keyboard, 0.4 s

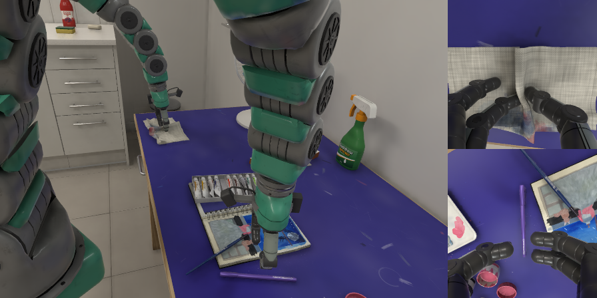R 98 418 365, 0 100 1, 2 -1 100, 19, tips 0 -19 129, 12 17 131, -12 18 131. L -187 479 981, 11 99 8, 39 3 -92, 15, tips 0 11 146, 12 -35 147, -12 -7 146. Camera 498, 3 50 87, 100 -7 0

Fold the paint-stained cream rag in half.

R> x1 L> r4 s1 i1 e8 x4 thumb 0 -1 0
